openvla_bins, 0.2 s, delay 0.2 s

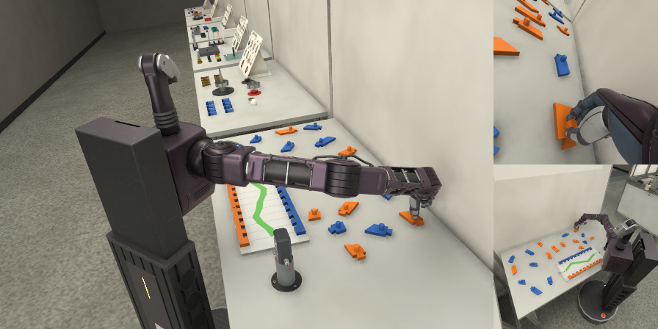R 514 150 1174, 13 87 47, 35 -49 80, 8, tips 12 27 105, 21 48 106, 5 48 105, -8 34 53, -17 33 48. Base. Camera 773, -13 -87 -47

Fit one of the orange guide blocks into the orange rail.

125 113 119 128 128 128 0 128 128 128 128 127 128 128 128 128 128 128 127 128 128 127 128 128 128
